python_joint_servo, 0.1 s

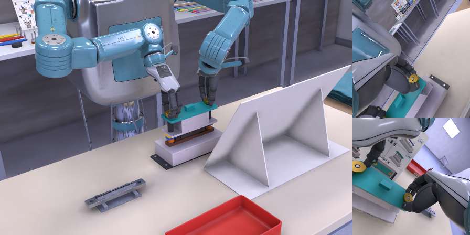R joints 81 27 -93 124 39 -99 103, 420 -72 159, 0 0 -100, 99 -15 0, 26, tips 15 22 125, 24 62 126, 7 63 125. L joints 91 5 -101 65 116 -107 -139, 418 68 158, 0 0 -100, 94 -34 0, 22, tips 15 -28 124, 24 -64 125, 6 -66 125. Torso joints 381. Base. Camera 1396 -706 713, -75 50 -44, 57 82 -3
right.servo_j([1.415, 0.469, -1.620, 2.159, 0.686, -1.727, 1.802])
right.gripper.move(0.026)
right.move_thumb(0.015, 0.022, 0.125)
right.move_index(0.024, 0.062, 0.126)
right.move_middle(0.007, 0.063, 0.125)
left.servo_j([1.594, 0.088, -1.771, 1.129, 2.027, -1.865, -2.425])
left.gripper.move(0.022)
left.move_thumb(0.015, -0.028, 0.124)
left.move_index(0.024, -0.064, 0.125)
left.move_middle(0.006, -0.066, 0.125)
torso.move(0.381)
base.move(0.000, 0.000, 0.000)

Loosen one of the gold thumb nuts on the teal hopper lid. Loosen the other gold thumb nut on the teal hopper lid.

right.servo_j([1.467, 0.630, -1.670, 2.210, 0.693, -1.347, 1.399])
right.gripper.move(0.008)
right.move_thumb(0.016, 0.042, 0.119)
right.move_index(0.022, 0.056, 0.122)
right.move_middle(0.006, 0.056, 0.122)
left.servo_j([1.573, 0.204, -1.729, 1.177, 2.138, -1.705, -2.078])
left.gripper.move(0.007)
left.move_thumb(0.018, -0.050, 0.117)
left.move_index(0.022, -0.054, 0.122)
left.move_middle(0.006, -0.058, 0.121)
